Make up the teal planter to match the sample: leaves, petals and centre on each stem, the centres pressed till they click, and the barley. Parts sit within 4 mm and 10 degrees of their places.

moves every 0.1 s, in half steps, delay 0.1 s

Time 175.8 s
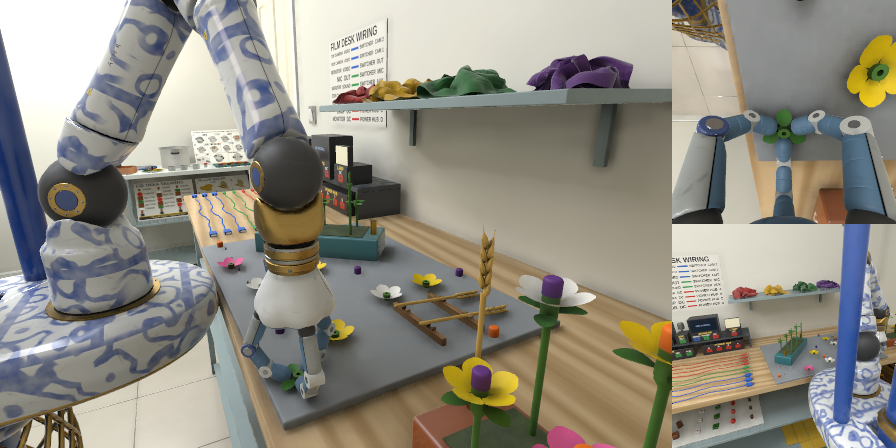C516 R489576350500600500600500490013t500486633i513507633m487507633e452454392

Rt500504500i495498500m505497499
Rt500500499i499500500m501500500
Rt500501498i497498497m504498497
Rt500502497i496498496
Rt500502499
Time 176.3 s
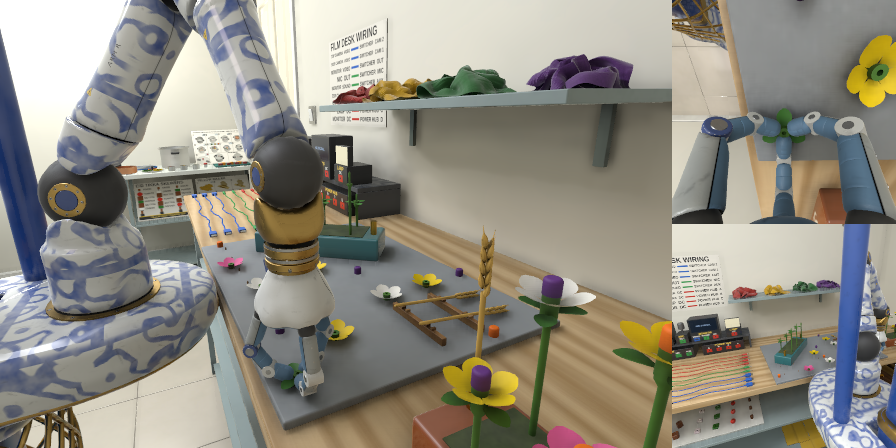C516 R489576350500600500600500490009t500487632i511506632m489506633e452454392

Ri497499498
hold
hold
hold
R500490502
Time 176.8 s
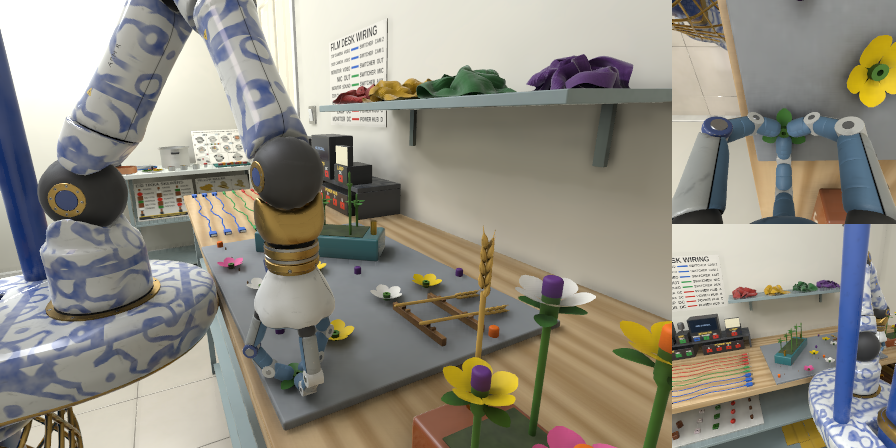C516 R489576350500600500600500490009t500487632i511506632m489506633e452454392

R500472502
R502450512500496500500
R506430530500492500500
R511424550500488500500
R513428566500484500500
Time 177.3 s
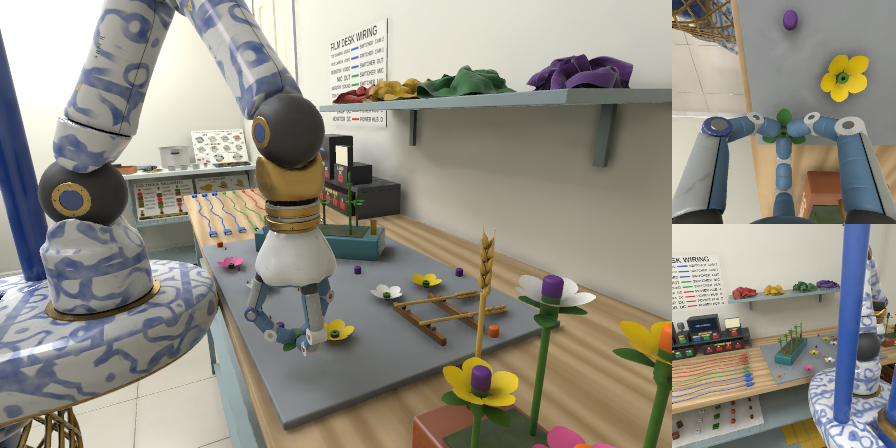C516 R490561357501600500600499496009t500487632i511506632m490506633e439448395

R515436576500480502500
R515440582500480502500
R517444586500478502500
R515450588500476500500
R517452590502474500500
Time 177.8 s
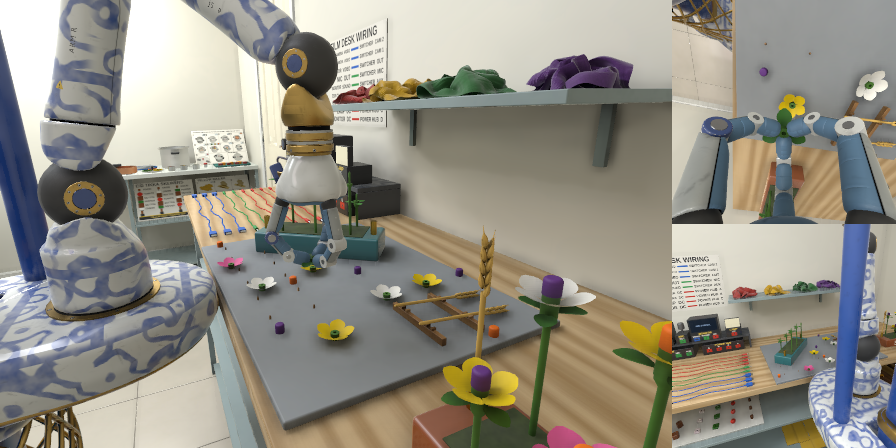C516 R494545379501600499599499516009t500487632i511506632m490506632e424443396

R517454590502476502500
R517456592502474502500i498498499m503498498
R517460592502474500500
R517460592502474500500
R517462594500474500500
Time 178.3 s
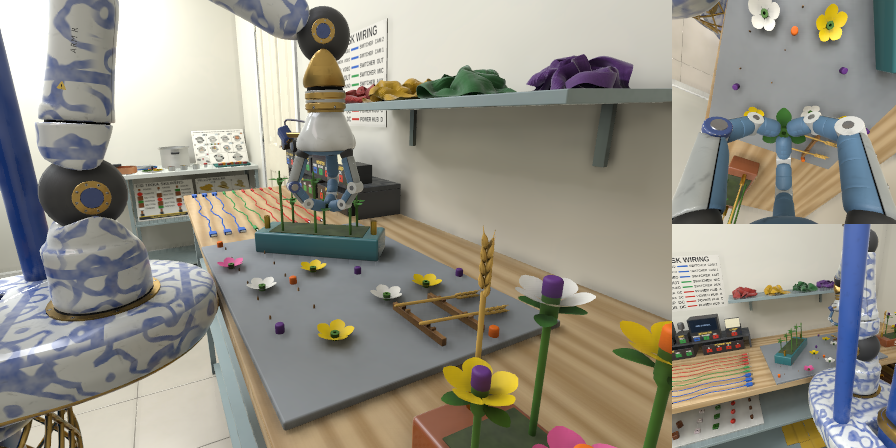C516 R498533405500600500592500540009t500487632i511506632m490506632e422443398

R519464596500474500500
R517466594502476500500
R517466594502478500500
R517468596502478500500e521512546
R519472598502480502500
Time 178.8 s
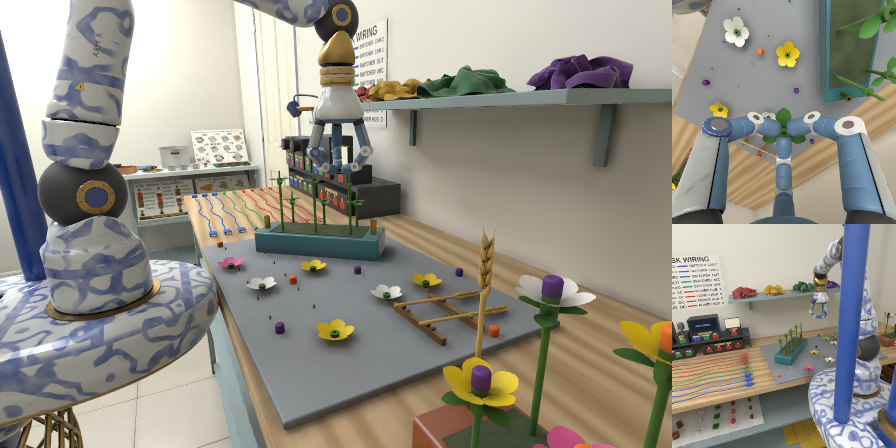C516 R503522434500600500579500561009t500487632i511506632m490506632e426445408

R519476596502482500500
R517486588502486500500
R513498578500490500500
R511512554500494500500
R504526526502496498500
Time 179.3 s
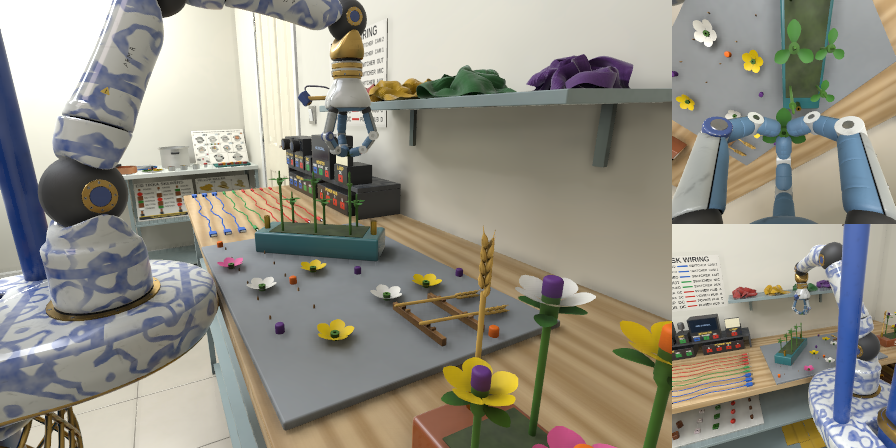C516 R506521453499600499573501569009t500487632i511506632m490506632e433450420

R502528506
R500520500
R500512498
R500506498
hold
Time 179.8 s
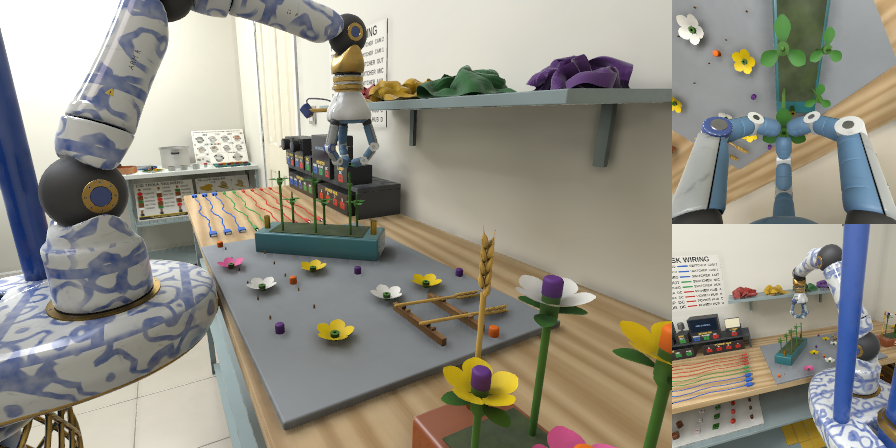C516 R506526454500600500572500569009t500487632i512506632m490506632e434451420

hold
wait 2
R500502500500500502500
R500506500498502506500
R502510500498502508500
R502512500
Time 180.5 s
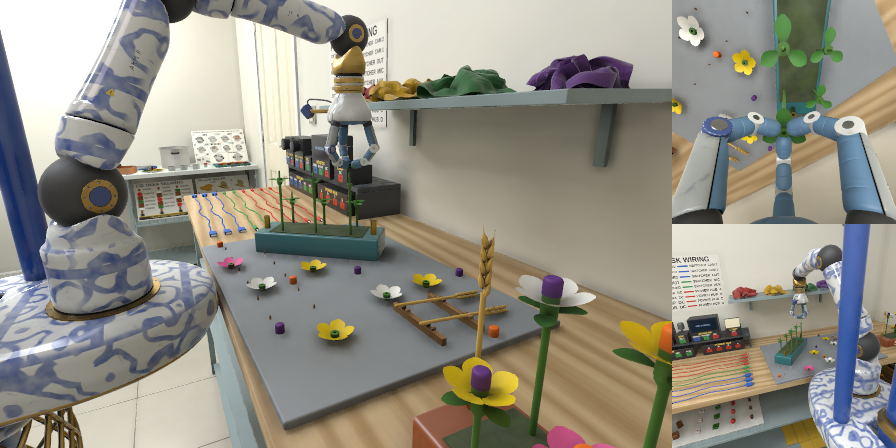C516 R506527454497600499573502569009t500487632i512506632m490506632e436452422

R500512498
R498510498
R500510500
R500510500
R500510500
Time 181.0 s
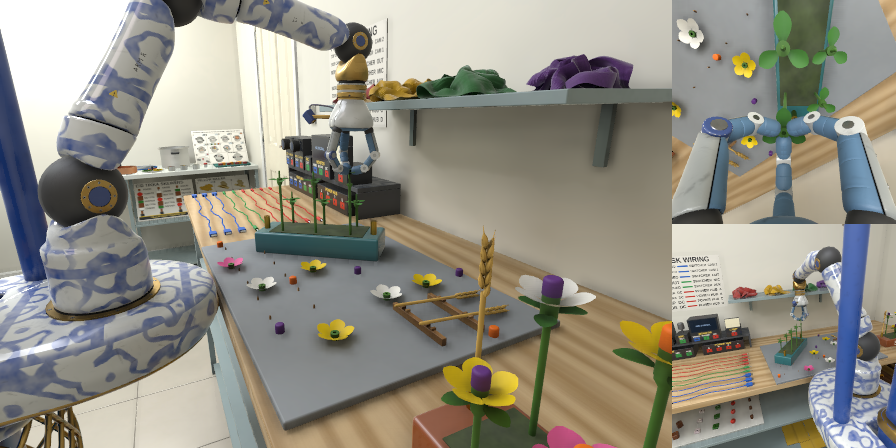C516 R507530454496600499573503569009t500487632i511506632m490506632e436452422

R500512500
R500512500
R500510500
R500510498
R500508498t500503498i497499498m502498498
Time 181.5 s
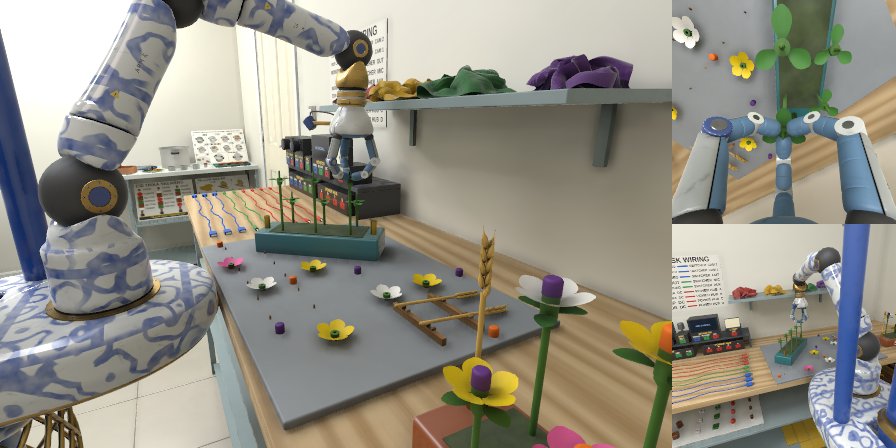C516 R507533454496600499573503569009t500487632i511506632m490506632e437453423

R500506500
R500504500
hold
hold
hold
hold
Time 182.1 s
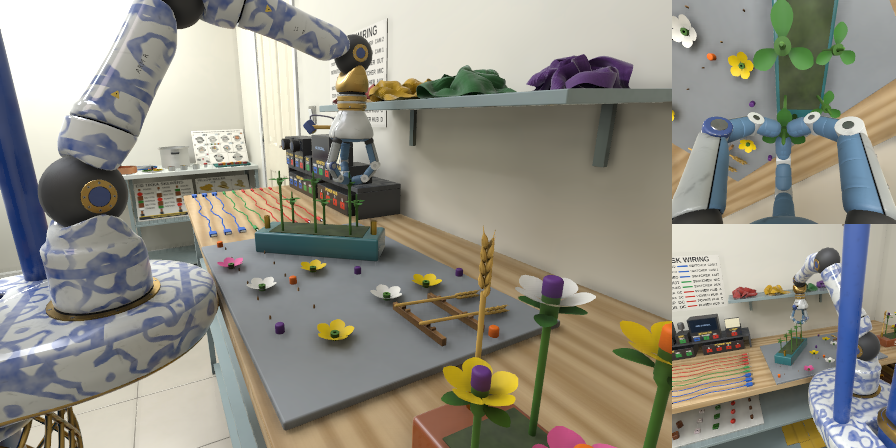C516 R507534454496600499573503569009t500487632i511506632m489505632e437453423

Rm502498499
Rt500501499i499499499m501499499
Rt500499500i501500500m500501500
Rm499501500
Rt500498500i501501500m498501500
Rt500498500i502501500m498501500
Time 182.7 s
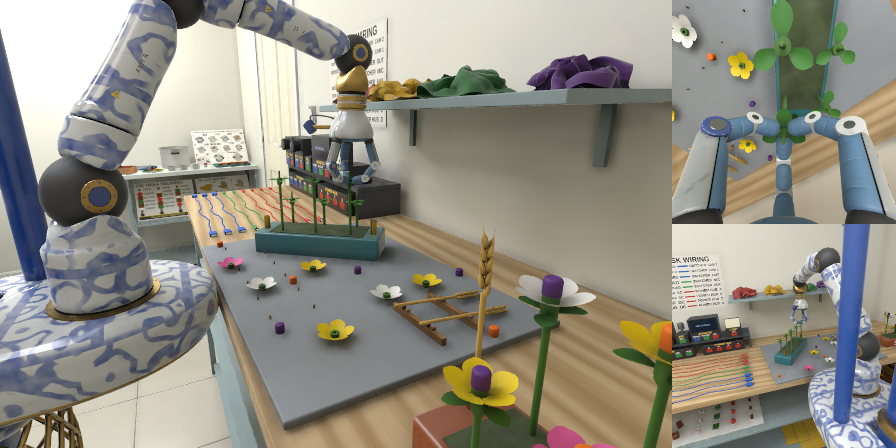C516 R507534454496600499573503569012t500486632i512507632m488506633e437453423

Rt500496500i503502500m497501500
Rt500495500i505503500m495503500
hold
Rt500497500
hold
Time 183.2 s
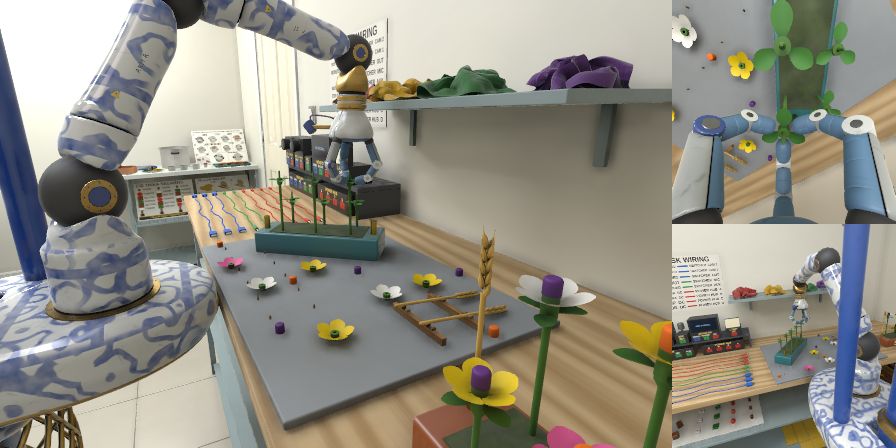C516 R507534454496600499573503569024t500480632i517510632m483509633e437453423

R500488500
R500470500m500501500
R500452488
R502442466
R503444458
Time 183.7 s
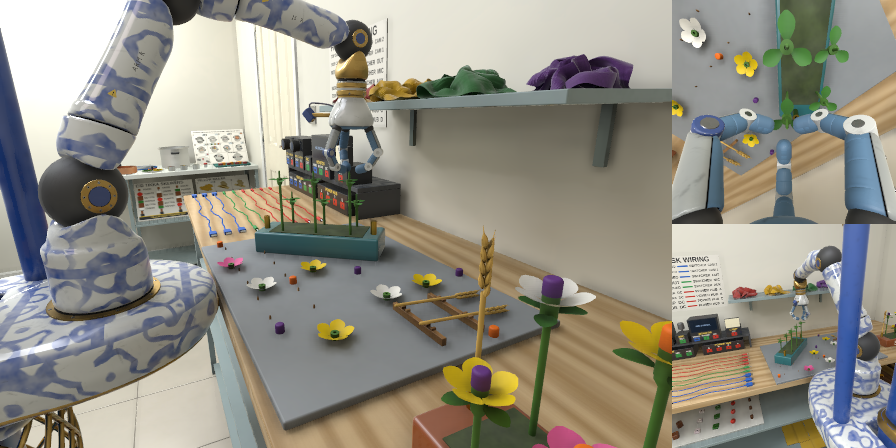C516 R507525450497600499573503569025t500479632i518510632m483510633e435451419

R502456462
R502470472
R502480482
R502488492
R500494496
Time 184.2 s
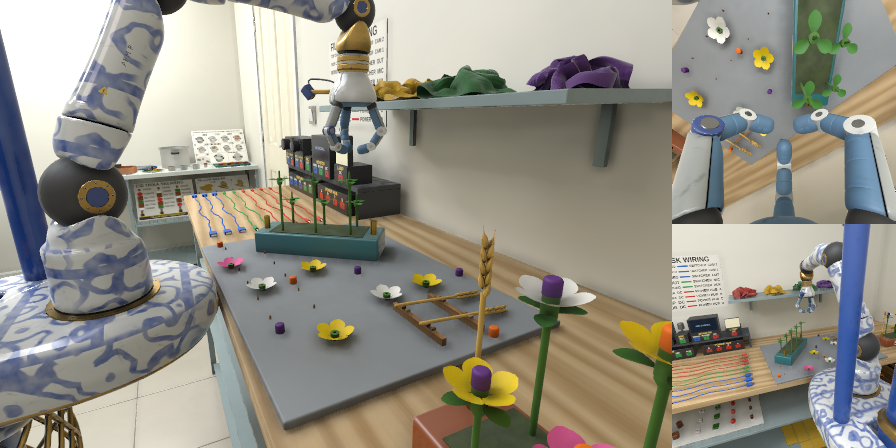C516 R507517444496600500573503569025t500479632i518510632m483510633e434449416

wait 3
Rt500500501i501501501m499500501
Rt500492507i508505507m492504507
Rt500475514i525515515m475514515
Rt500452515i541524515m459524515
Rt500454508i540523508m459524507
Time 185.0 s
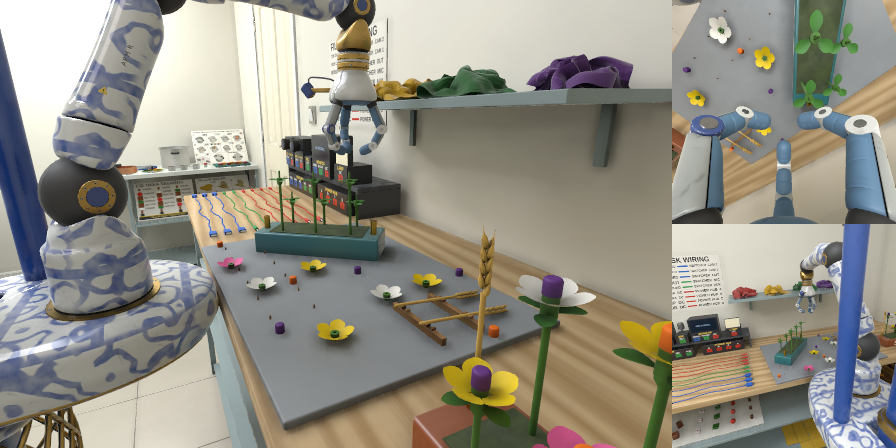C516 R507517444496600499573503569058t500464643i532519644m468518644e434449416

Rt500465500i531518499m469518499
Rt500482497m483510497
hold
hold
hold
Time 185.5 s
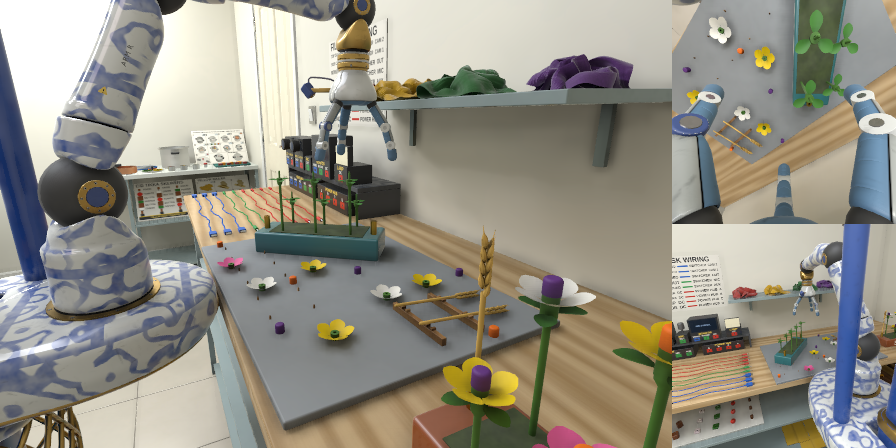C516 R507517444496600499573503569142t500419647i570540646m429541647e434449416

B499497500
B496489500
B492478500
B488469500
B486463500
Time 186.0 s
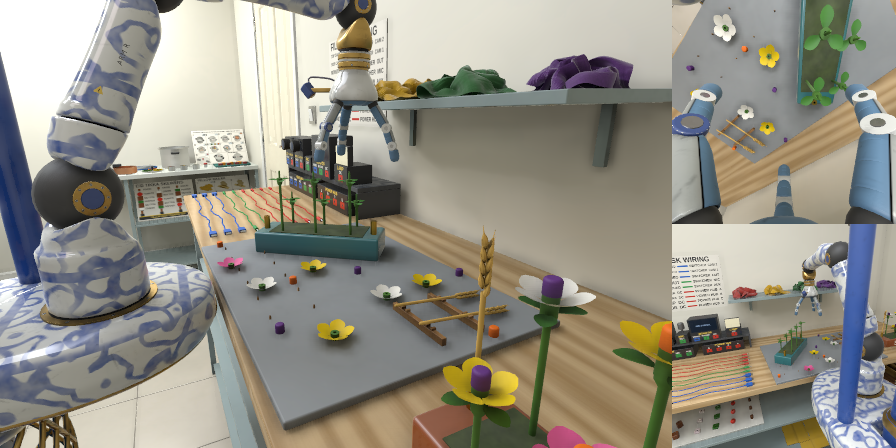C516 R508517434496600499573503569142t500418647i570541646m428541647e434449406

B485461500
B485461500
B487465500
B489471500
B493480500
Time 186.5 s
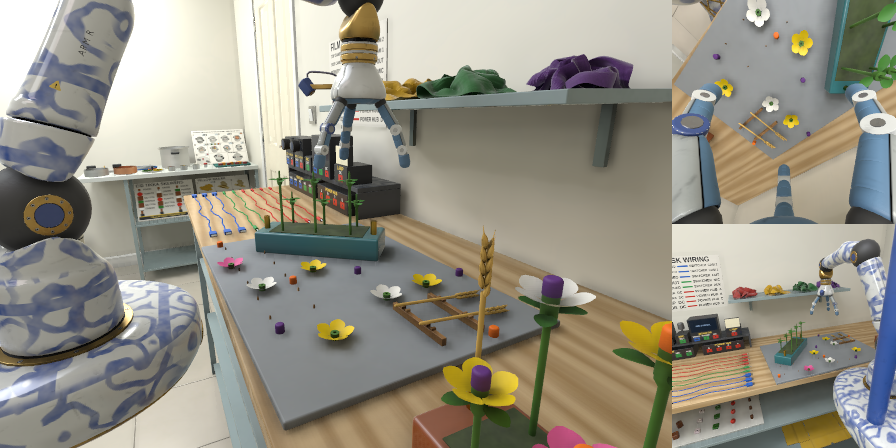C516 R509517415496600499573503569142t500418647i570541646m428541647e435449386

B497490500
hold
hold
hold
hold
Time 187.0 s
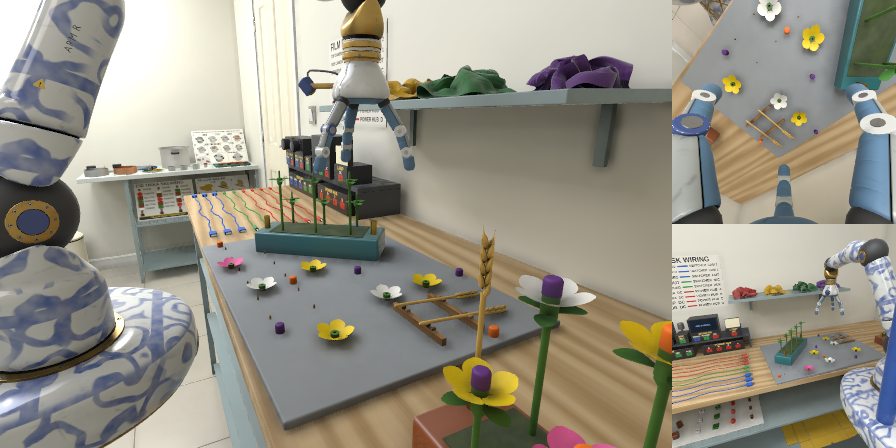C516 R509517411496600499573503569142t500418647i570541646m428541647e436449383

hold
R486492506500498500500t500503500i497498500m502499500
R466486514500494500500t500508500i493496500m507496500
R440502527500488500500t500512500i489494500m510494500
R420524537500484500500t500511500i490494500m509495499
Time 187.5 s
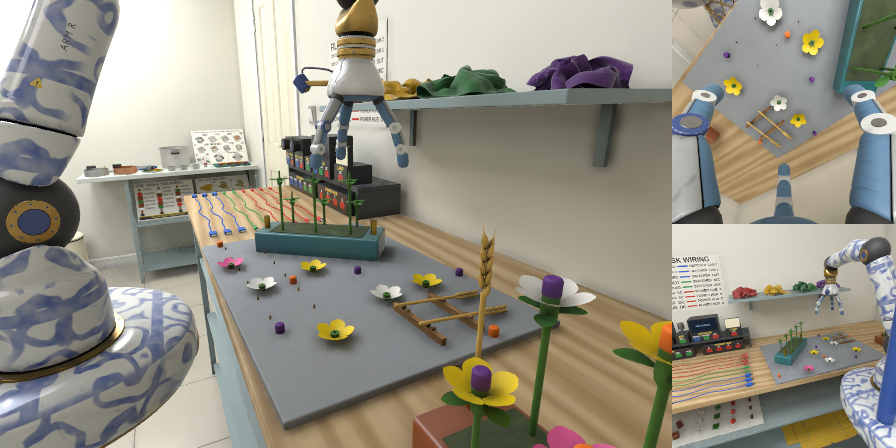C516 R502516414497600499569503572132t500426647i563537647m435537647e431447381

R411538539502480500500t500508500i490494500m509495499
R410544539502476500500t500506500i490494500m509495500
R412548539500472500500t500505500i489494500m510494500
R413552539500470500500t500505500i490494500m510494500
R413554539502470500500t500507500i489494500m510494500
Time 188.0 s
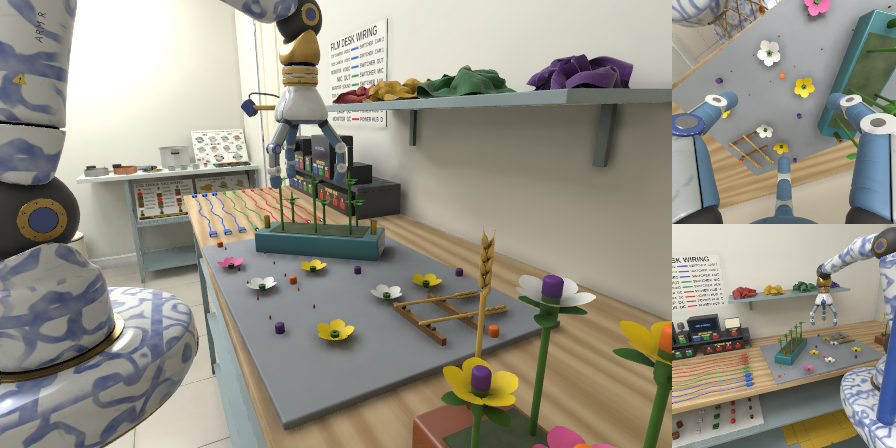C516 R480527424498600499553502585104t500437647i549529647m448530647e420443375

R414556537502472500500t500508500i490494500m510494500
R416558537502472500500t500508500i490494500m510494500
R418560535502472500500t500508500i496497500m510494500
R420562535502474500500t500509500i496498500m504498500
R422564533502476500500t500509500i497498500m504498500
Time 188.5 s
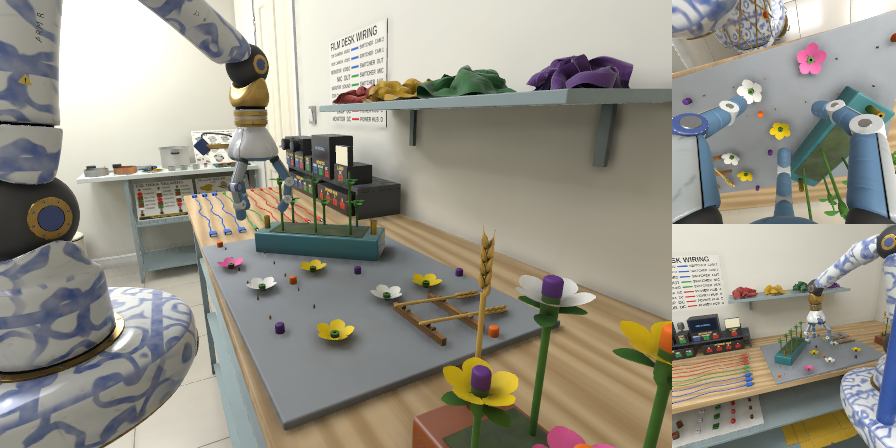C516 R457544434499600499528501596076t500448647i537521647m463522647e417443376

R434564529502482500500t500511500m503498500
R448560521500486500500t500502499i496498499m505497499
R468552512500490500500t500503499i493496499m508495499
R486542506t500501500i499500500m501500500
R494530502t500505500i497498500m503499500
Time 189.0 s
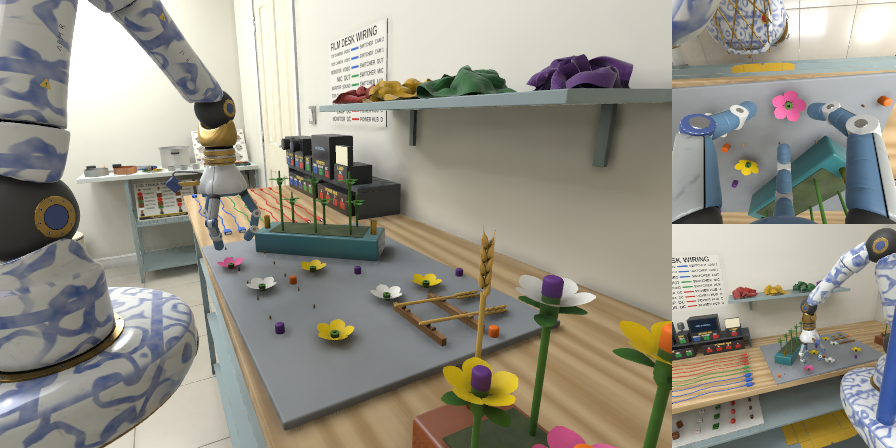C516 R443560440500600499514501599060t500457646i531518646m469518646e417446385

R498518500502500500500t500503501i503502501m497502501
R500508500t500502500
R502502498m497501500
hold
R500500500
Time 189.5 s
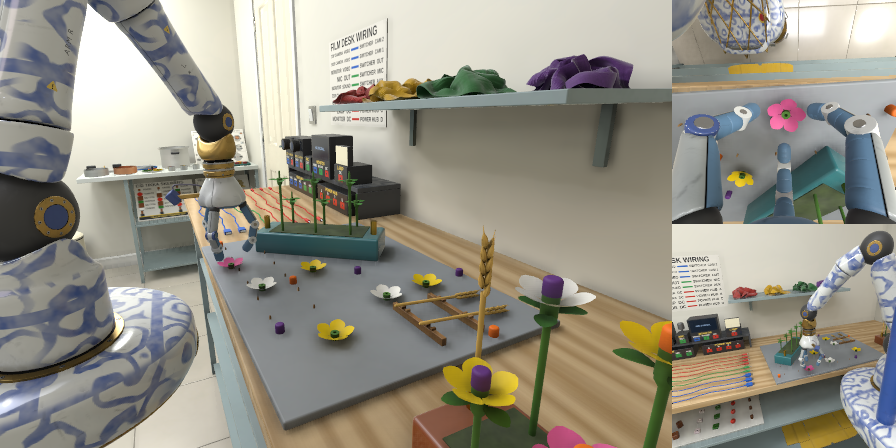C516 R442564441500600500514500599062t500461646i534519647m466519646e418446387

hold
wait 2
R502512500
R504522500500498500500
R502522500
R500518500
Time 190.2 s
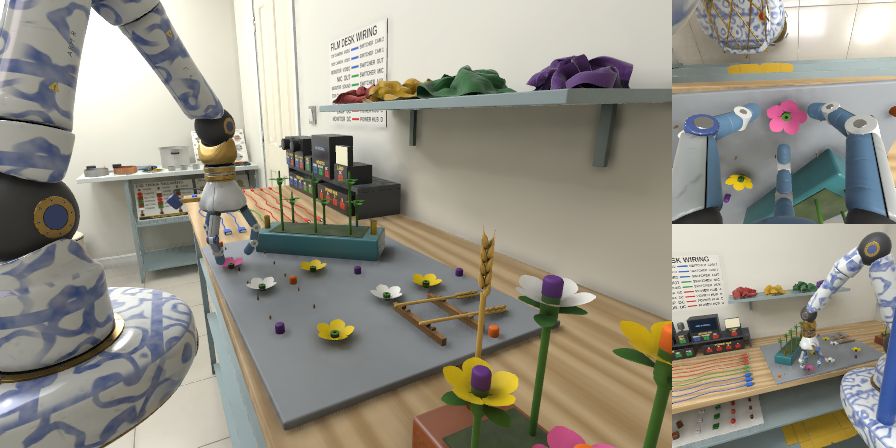C516 R443567441500600500513500599062t500461646i534519647m466519646e419447389

R500510500
R500504500
hold
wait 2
Rt500505500i495497500m504498500
hold
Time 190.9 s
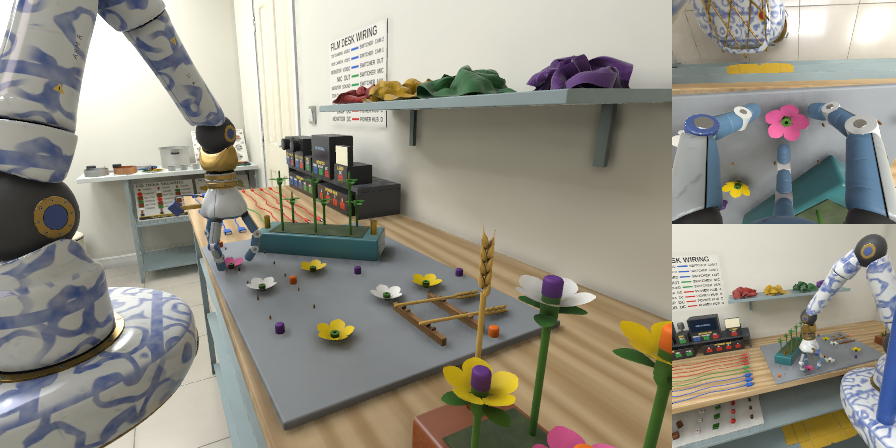C516 R443570441500600500513500599062t500461646i533519647m466519646e419448391

Rt500505500i495497500m504498500
Rt500505500i495497500m504498500
Rt500505500i495497500m504498500
Rt500505500i495497500m504498500
Rt500505500i495497500m504498500
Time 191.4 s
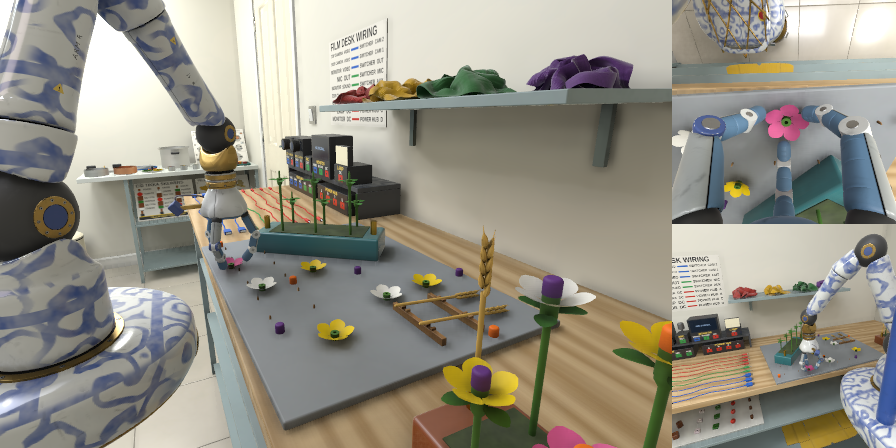C516 R443569441500600500513500599044t500471646i525514647m473516646e419448391

Rt500505500i495497500m504498500
Rt500505500i495497500m504498500
Rt500505500i495497500m504498500
Rt500505500i499500499m504497500
Rt500505500i499500499m500499500
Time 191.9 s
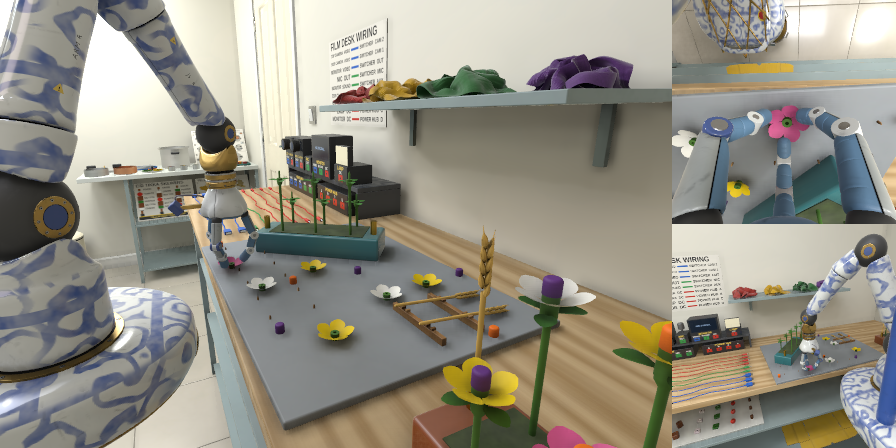C516 R443569441500600500513500599034t500477647i521511648m476514647e419448390

Rt500501500i497499499m501499500
Rt500503499i493496498m506497498
Rt500504498i491495497m507496497
hold
R500490500
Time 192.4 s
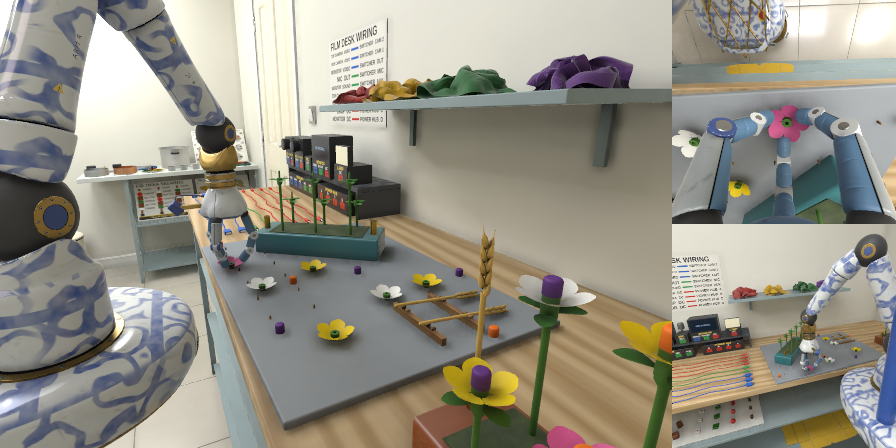C516 R443569441500600500513500599032t500478647i521511647m476513647e419448390

R502470500500498500500i492496497
R504444502500494500500
R508420506498488500500
R516406512498482500500
R524402518498478500500
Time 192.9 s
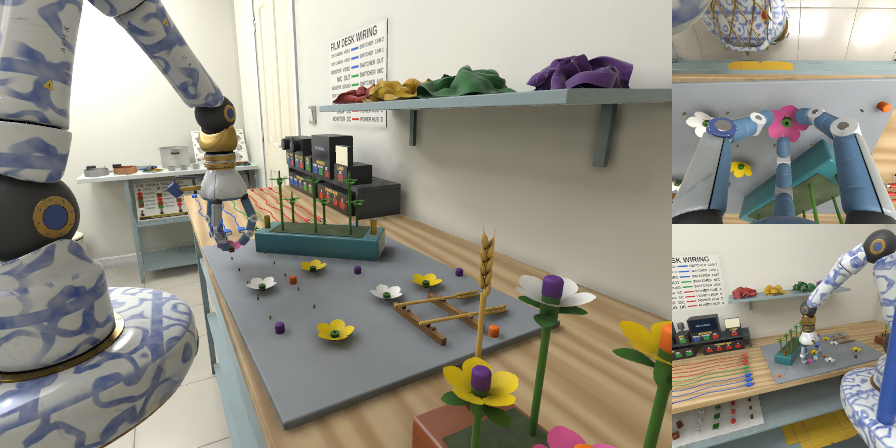C516 R444555442500600500507500600032t500479647i521511647m477513647e417444381

R534402526498474500500
R542406531496472500500
R552414535496470498500
R561422541496468498500
R567432547496466500500e523518552
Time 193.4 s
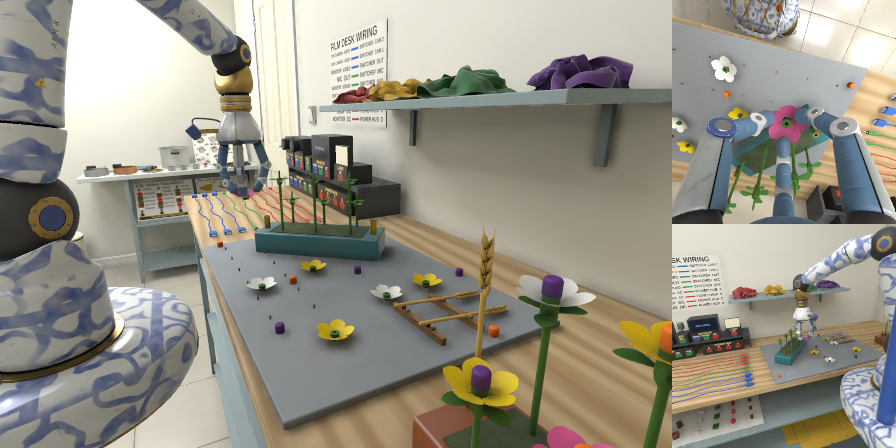C516 R455529449502600498481502598031t500479647i520511647m477512647e419445383

R575444551496468500500
R581460555496468498500
R587476559498470498500
R589498561498472500500
R587520557498474500500
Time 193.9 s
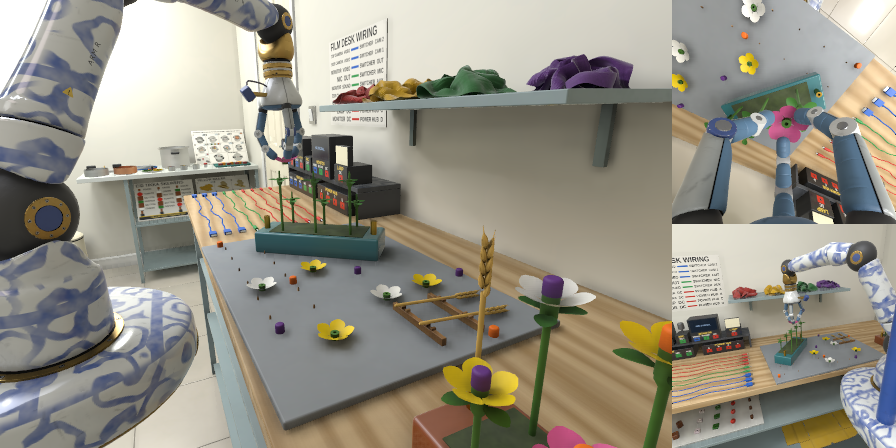C516 R476517464503600495453506588031t500479646i520510647m477512646e432456402

R577540551500478498500
R559554539500482498500
R536556526500488498500
R518550514500494498500
R506536504
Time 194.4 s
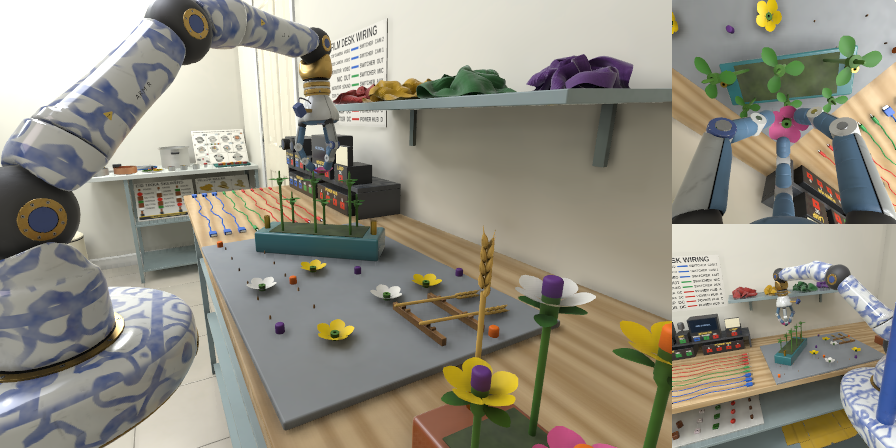C516 R492529474504600493439508579031t500479646i520510647m477512646e442469413

R502524500
R500514500
hold
R500502500
hold
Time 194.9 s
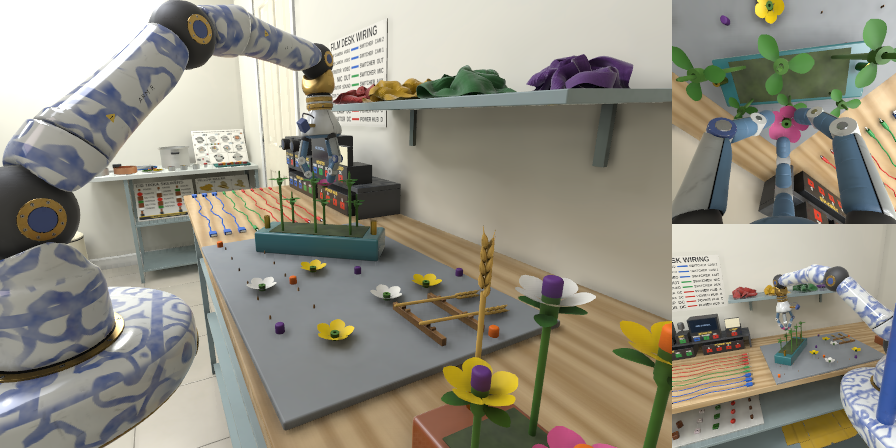C516 R492534475504600494439508579031t500479646i520510647m477512646e442469413

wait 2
R498502498
R496506496500504500500
R494506496500506500500
R494508496500506500500
R496508496
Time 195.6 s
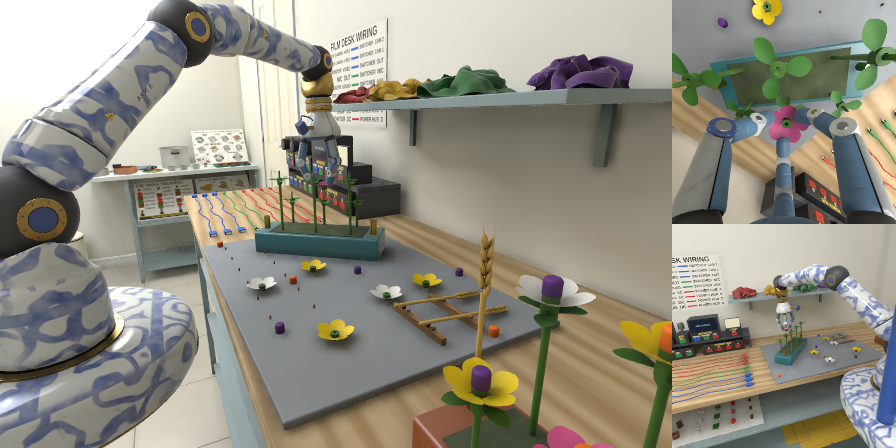C516 R491535474504600494441508580031t500479646i520510647m477512646e442468412

R500510498500502500500
R500510500
R500510500
R500510500
R500510500
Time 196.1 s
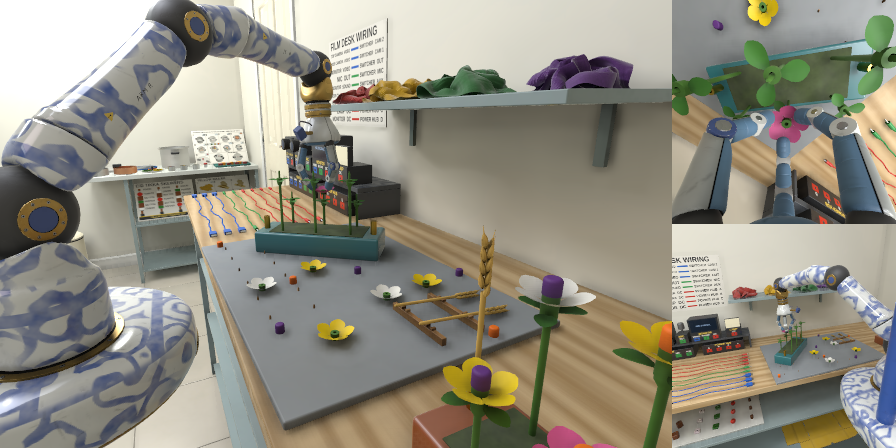C516 R491538474504600493442508581031t500479646i520510647m477512646e442469412

R500512500
R500510498
R500508498
hold
hold
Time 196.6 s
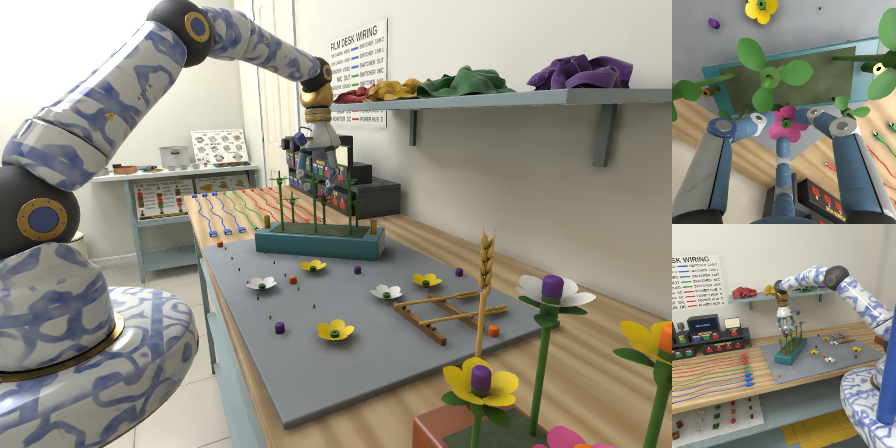C516 R491541474504600494442508581031t500479646i520510647m477512646e442469412

hold
Rt500500499i496499498m504499499
R500498500t500494500i502503499m499501500
Rt500489500i507506499m496503500
Rt500489501i508506500m495504500
Ri508505500m495504500
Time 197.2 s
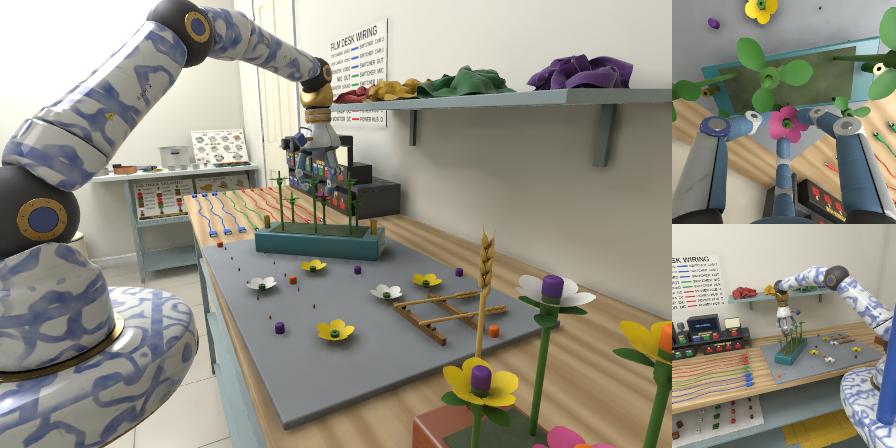C516 R491541474504600494442508581043t500470646i525514646m474515647e442469412

Ri504502500m498502500
hold
R500496500
R498482502
R492466506502502500500
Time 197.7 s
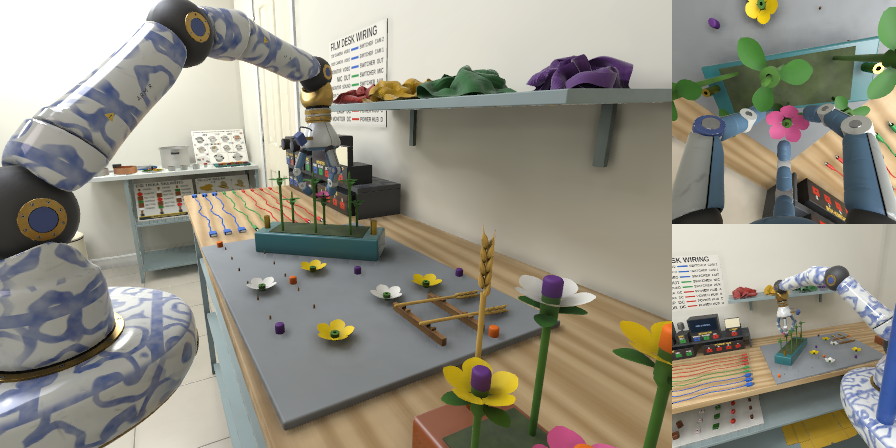C516 R491539474504600494442508581050t500467647i529517646m472517647e442469412

R468462524502510500500
R441468547502518500500
R421486555502526500500i499500500
R409500551502530500500
R402510537504534500500
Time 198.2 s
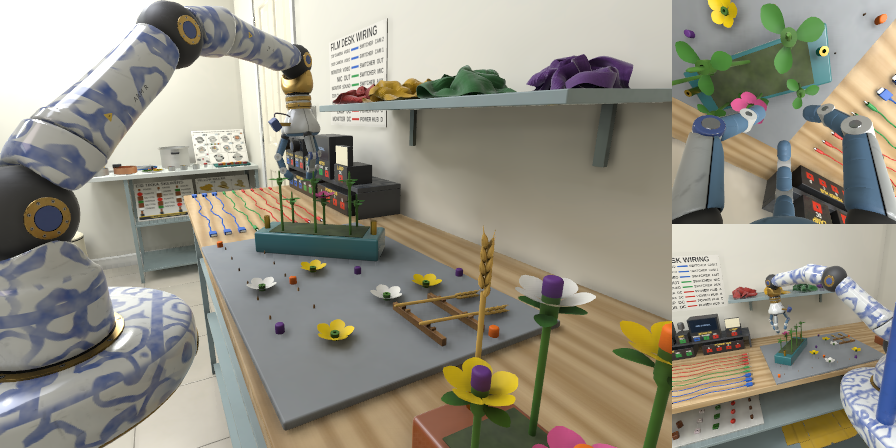C516 R472533486503600495462506592050t500467647i528517646m472517647e434469416

R400518523504536500500e442480501
R400522509504538500500
R402526499504538500500
R406532487504538502500
R408538477504536502500
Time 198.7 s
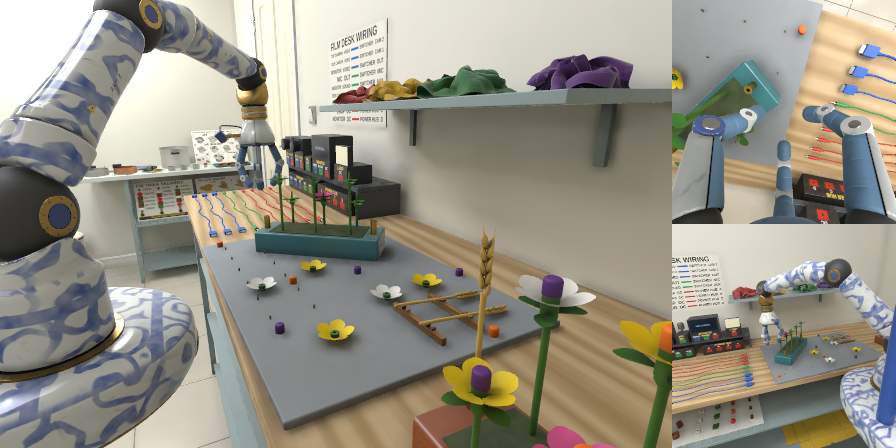C516 R447540487502600498493502600050t500467647i528517646m472517647e419462414

R412548467504534502500
R421554461502532502500
R440560463502526502500
R456564469502520502500
R476558480500514500500
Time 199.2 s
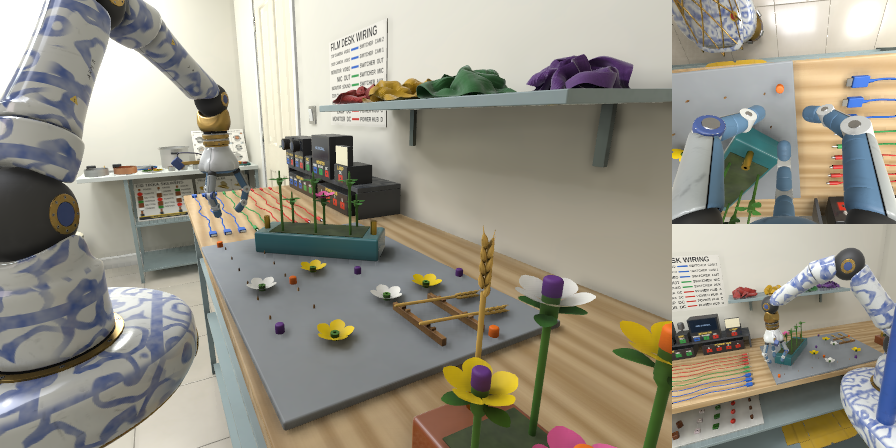C516 R428556478501600500521499598050t500467647i528517646m472517647e411456408

R492544492
R498532498500502502500
R500520498
R500510498
R500504500
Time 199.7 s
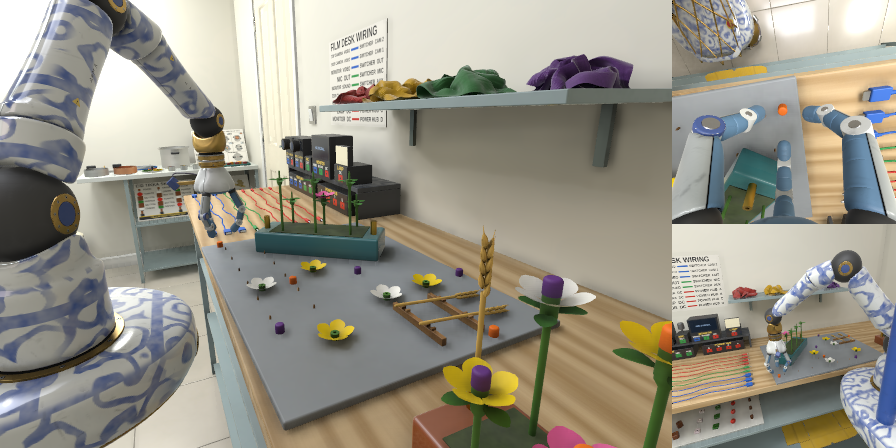C516 R427564477500600500524500597050t500467647i528517646m472517647e411458410

hold
hold
hold
R498510498t500506500i497498500m504497500
R498520496t500511500i492495500m509495500
R498528496t500512499i491494500m510494500
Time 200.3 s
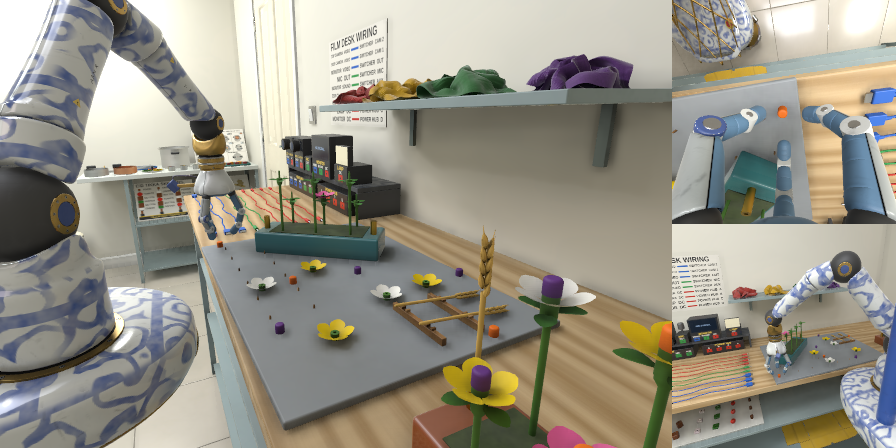C516 R426567477500600500524500597042t500472647i525515646m475515647e411459411

R500528498t500506500i492495500m504497500
R500522498t500504500i496498500m505497500
R500514498t500501500i499500500m502499500
Rt500505498i496497498m507496497
R500502500t500501500i499499500m502499500
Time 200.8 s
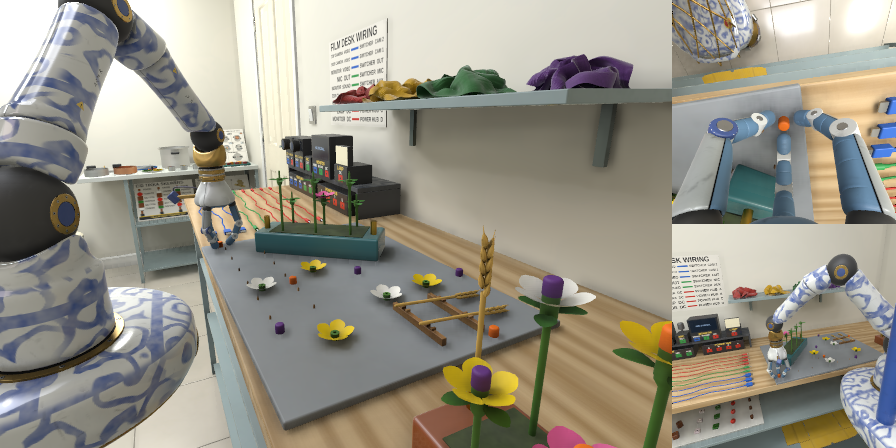C516 R426572476500600500524500597024t500481646i518511646m483510646e411461413

Rt500504499i495497498m505498498
Rt500498501i500500501m499501501
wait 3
Rt500503500i498499500m501499500
Rt500505500i496498500m503498500
Rt500505500
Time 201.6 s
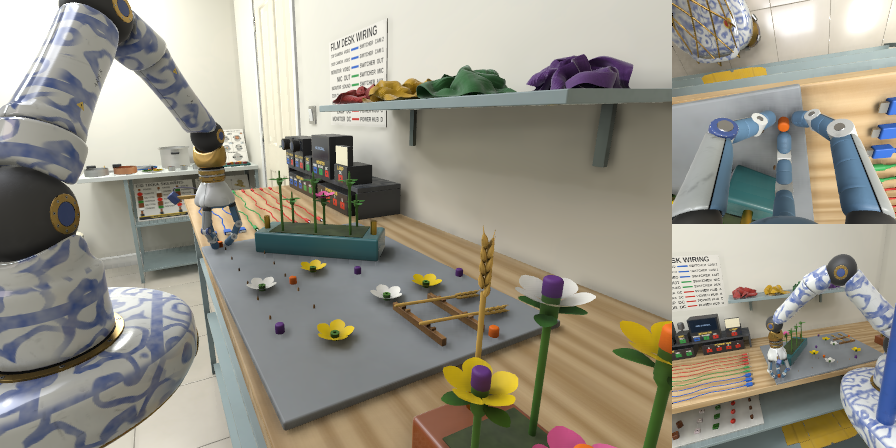C516 R426572477500600500524500597020t500482647i516509646m484509646e411461413

Rt500505500i496498500m503498500
Rt500505500i496498500m503498500
Rt500505500i496498500m503498500
Rt500501499i499499499m501499499
Rt500504498i495497497m505497497
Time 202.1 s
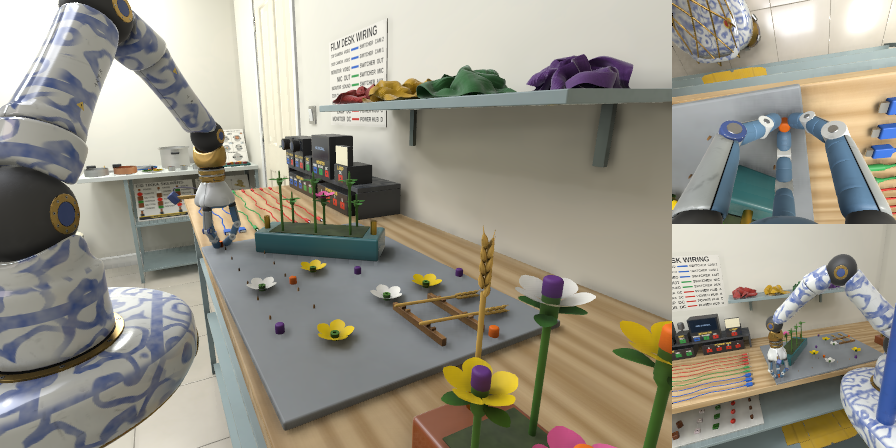C516 R426572477500600500524500597011t500488647i511507647m487507647e411461413

R502498500t500507496i491494494m509495495
R502480502m509495495
R508460506500504498500t500507496e492492490
R528444522500510498500e498496496
R550434537498516500500
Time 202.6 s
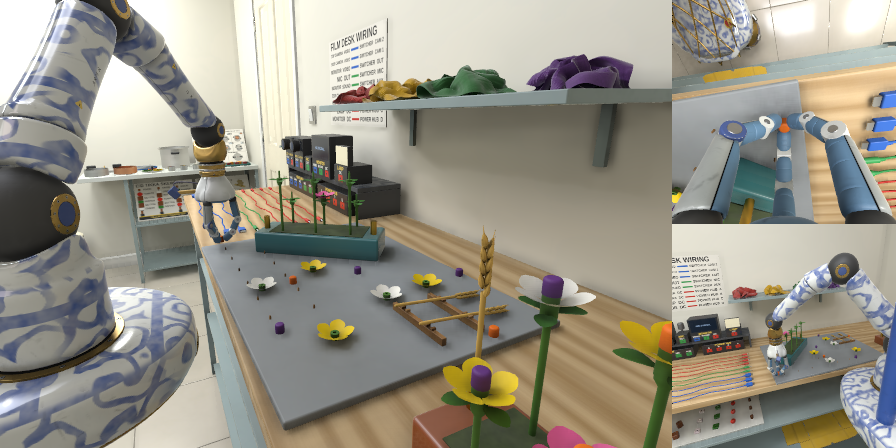C516 R428566478501600500526499596009t500488646i511506646m488507646e410459412

R571434541498524500500
R579438539500530500500
R584438533502532500500
R588442523500534500500
R592444513500536500500
